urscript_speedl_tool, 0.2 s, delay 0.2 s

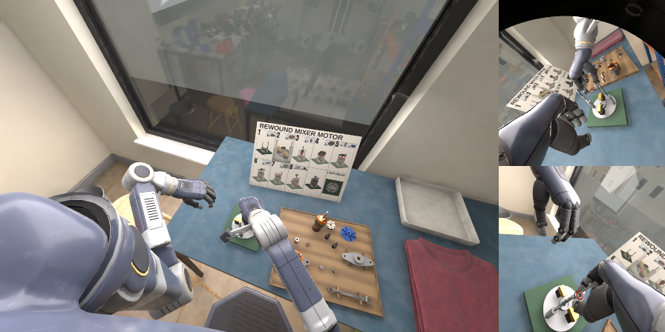R -18 642 289, -11 99 10, -27 -12 95, 9, tips 15 29 124, 15 61 126, 7 44 65, -10 42 57, -22 41 52. L -159 611 319, 20 98 3, -97 21 -13, 19, tips 15 -30 125, 21 -64 125, 4 -65 126, -12 -65 122, -28 -67 109. Base. Camera 765, 0 77 63, 100 0 0

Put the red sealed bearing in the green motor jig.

speedl(in_tool([-0.005, 0.004, 0.022, 0.02, 0.01, 0.00]), a=5) # right
rq_move(255) # right
set_thumb([0.000, 0.000, 0.000]) # right
set_index([0.000, 0.000, 0.000]) # right
set_middle([0.000, 0.000, 0.000]) # right
set_ring([0.000, 0.000, 0.000]) # right
set_little([0.000, 0.000, 0.000]) # right
speedl(in_tool([0.000, 0.000, 0.000, 0.00, 0.00, 0.00]), a=5) # left
rq_move(204) # left
set_thumb([0.000, 0.000, 0.000]) # left
set_index([0.000, 0.000, 0.000]) # left
set_middle([0.000, 0.000, 0.000]) # left
set_ring([0.000, 0.000, 0.000]) # left
set_little([0.000, 0.000, 0.000]) # left
set_base([0.000, 0.000, 0.00])
